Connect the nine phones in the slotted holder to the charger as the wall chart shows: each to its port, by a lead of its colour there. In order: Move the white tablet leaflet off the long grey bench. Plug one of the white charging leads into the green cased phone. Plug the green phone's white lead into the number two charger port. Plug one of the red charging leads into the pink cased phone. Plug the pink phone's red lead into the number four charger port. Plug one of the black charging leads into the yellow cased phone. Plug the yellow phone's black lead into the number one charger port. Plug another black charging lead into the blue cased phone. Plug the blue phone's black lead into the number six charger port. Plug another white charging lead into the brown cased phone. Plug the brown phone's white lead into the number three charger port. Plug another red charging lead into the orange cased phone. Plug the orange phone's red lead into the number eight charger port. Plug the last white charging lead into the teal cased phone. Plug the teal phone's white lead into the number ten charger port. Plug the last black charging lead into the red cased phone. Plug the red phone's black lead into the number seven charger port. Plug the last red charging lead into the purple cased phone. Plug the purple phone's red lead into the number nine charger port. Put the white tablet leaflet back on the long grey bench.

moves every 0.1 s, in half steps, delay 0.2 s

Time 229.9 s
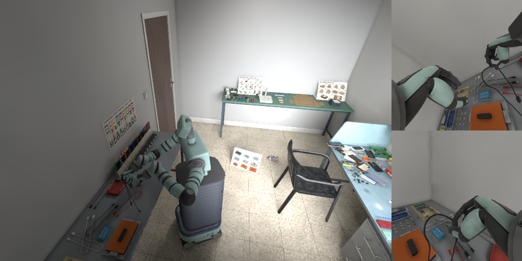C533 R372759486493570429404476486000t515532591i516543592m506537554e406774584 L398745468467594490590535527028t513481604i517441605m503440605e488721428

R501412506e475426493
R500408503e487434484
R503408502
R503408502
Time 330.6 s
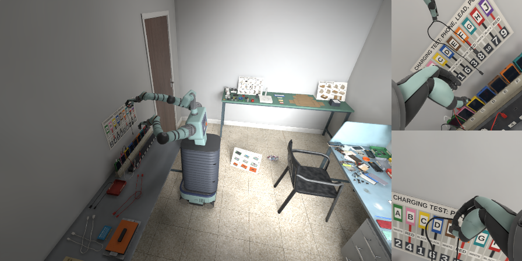C533 R336703669454575453412467534000t515534591i516544592m505538554e434707722 L372745639467594508592534481028t513481604i518441605m504440605e435717561

R505508504 L491530531481496498500
R503514505 L479550549468496495500
R503518505 L471564566459494493500
R503520505 L470560573452492493500
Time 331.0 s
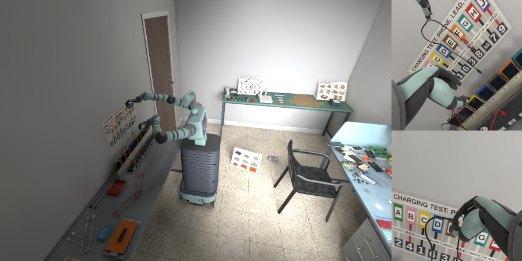C533 R336704669454575453412467534000t515534591i516544592m505538554e433708724 L371750643468595498593531479028t513481604i518441605m504440605e424718570

R505516504 L473544576448492495500
R507512501 L477530574448492495500
R507510501 L478522569447492493500
R506508502 L475518564447492493500
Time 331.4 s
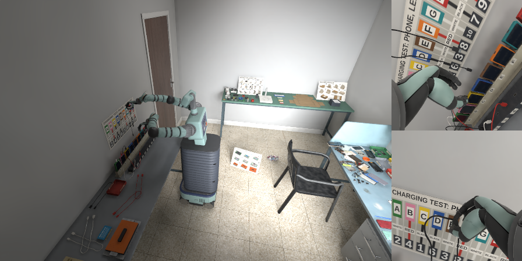C533 R336709669454575453412467534000t515534591i516544592m505538554e432710727 L363763657475589462596516476028t513481604i518441605m504440605e407719599

R506508502 L468516559448492495500
R506508502 L456520549450494499500
R504506501 L445526538451496504500
R503502500 L435528520451500507500
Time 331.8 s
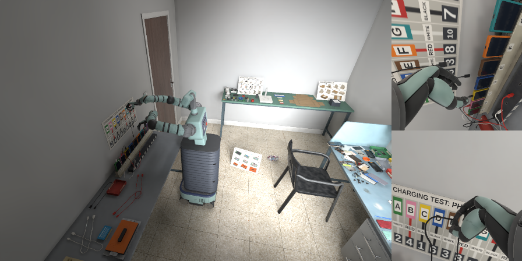C533 R336711669453575453412467534000t515534591i516544592m505538554e431710728 L358766669482571432598503478028t513481604i518441605m504440605e404720622

L432526505457502509500
L446522498467502509500
L465512495477502507500
L482504496
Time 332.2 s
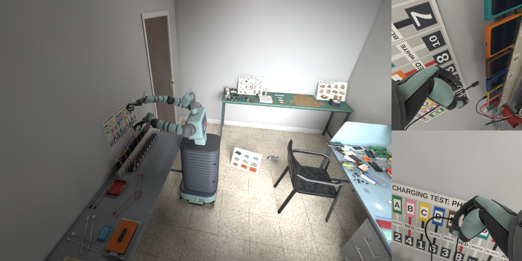C533 R336713669454575453412467534000t515534591i516544592m505538554e431711729 L342772673482539410598499481028t513481604i518441605m504440605e407735646

L497500498496504502500
L502496497499502502500
hold
hold
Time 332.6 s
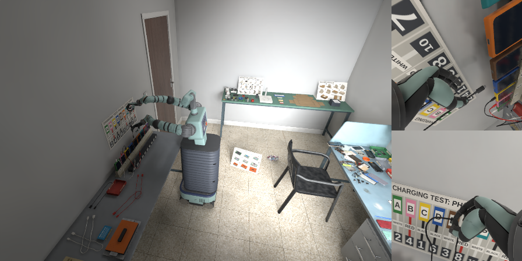C533 R336712669454575453412467534000t515534591i516544592m505538554e431711729 L338773673480531407598500479028t513481604i518441605m504440605e407738649

R504498501
hold
hold
L505496497
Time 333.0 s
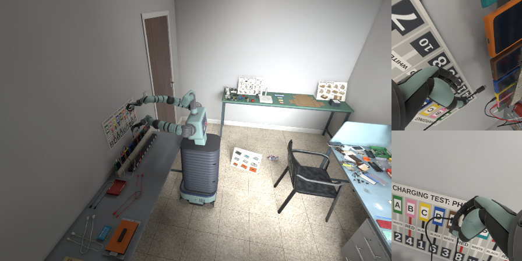C533 R336712669454575453412467534000t515534591i516544592m505538554e431711729 L338773673481531407598500480028t513481604i518441605m504440605e407738649

hold
hold
hold
L500514490500496500500
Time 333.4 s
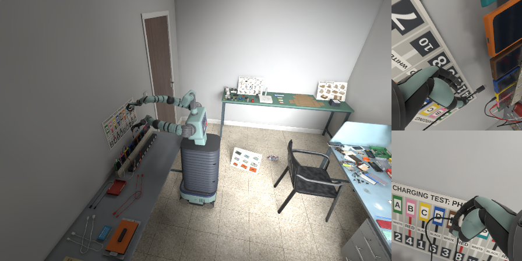C533 R336712669454575453412467534000t515534591i516544592m505538554e431711729 L338773673480531407598500480028t513481604i518441605m504440605e407737648

L498530480500494500500
L497536472500492500500
L495536468500492500500
L496528466
